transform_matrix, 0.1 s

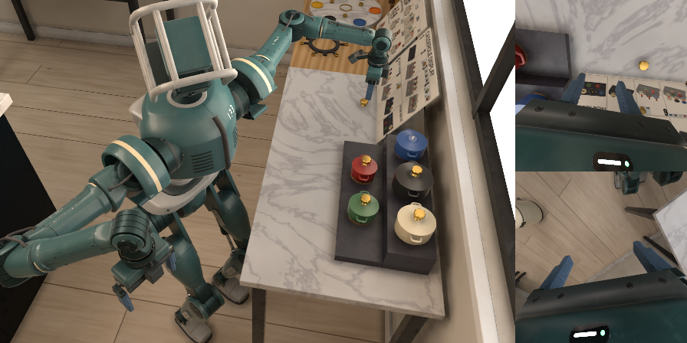R 275 -381 324, 0 0 -100, 0 100 0, 110. L 244 669 186, 0 -1 -100, -36 93 -1, 56. Base. Camera 737 -598 1216, -41 52 -75, 78 63 1
right matrix: -1.000 0.000 0.000 0.275 0.000 1.000 0.000 -0.381 0.000 0.000 -1.000 0.324; gripper: 0.110
left matrix: -0.931 -0.365 0.004 0.244 -0.365 0.931 -0.005 0.669 -0.001 -0.006 -1.000 0.186; gripper: 0.056
base: 0.000 0.000 0.000

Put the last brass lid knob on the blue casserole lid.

right matrix: -1.000 0.000 0.000 0.275 0.000 1.000 0.000 -0.381 0.000 0.000 -1.000 0.325
left matrix: -0.888 -0.460 -0.003 0.220 -0.460 0.888 0.001 0.706 0.002 0.002 -1.000 0.168
